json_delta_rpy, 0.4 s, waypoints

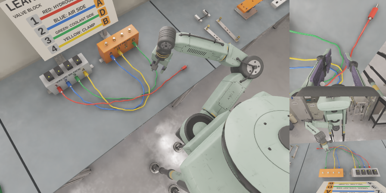R 579 -115 88, 0 0 -100, -93 -37 0, 38. Base. Camera 313 264 902, 22 -26 -94, -63 -78 7

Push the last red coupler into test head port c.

{"arm": {"position": {"x": -61.0, "y": -153.0, "z": -29.3}, "rotation": {"roll": -0.1, "pitch": 0.3, "yaw": -22.9}}, "base": {"forward": 0.2, "left": 0.1, "turn_left": 0.0}}
